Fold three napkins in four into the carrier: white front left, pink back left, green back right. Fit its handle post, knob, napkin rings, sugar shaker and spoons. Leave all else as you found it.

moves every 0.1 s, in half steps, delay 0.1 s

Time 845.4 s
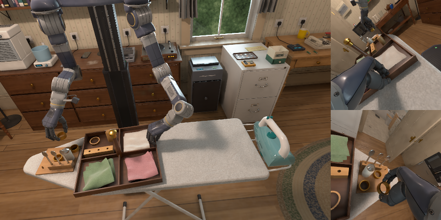C540 R372670417500600500457500410035t515522624i524572625m506572625r490543557l479541552e359641514 L482688421486599499599514507001t515461625i521445626m505445626r487446622l472449608e493635491

R566492513500500500500
R566492513
R568494513
R567494511t500506499l500500501
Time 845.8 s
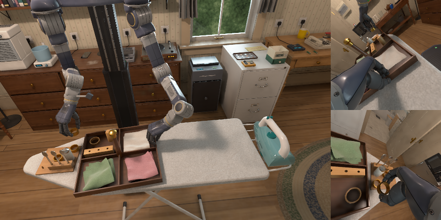C540 R387668421500600500457500410035t515522624i524572625m506572625r490542558l479541553e359641510 L482688421486599499599514507001t515461625i521445626m505445626r487446622l472449608e493635491

R568494513 Lt503480492
R568496513
R567498511
R567498511
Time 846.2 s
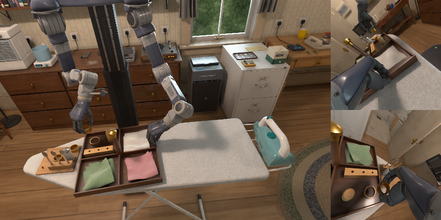C540 R402667423500600500457499410035t515522624i524572625m506572625r490542558l479541553e363642503 L482688421486599499599514507001t515461625i521445626m505445626r487446622l472449608e493635491

R565502510
R563510508
R555514508
R540516504
